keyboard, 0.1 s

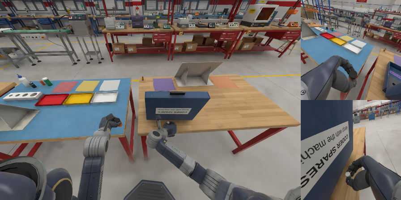R 127 625 382, -1 67 74, 100 0 2, 9, tips 14 34 124, 23 59 126, 6 58 125, -10 42 56, -22 42 51. L -195 509 329, 41 71 58, 82 0 -57, 22, tips 15 -29 124, 23 -66 125, 6 -66 125, -10 -43 56, -22 -42 51. Base. Head 5 45. Camera 699, 0 71 71, 100 0 0

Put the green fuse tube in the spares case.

R> x9 L> x15
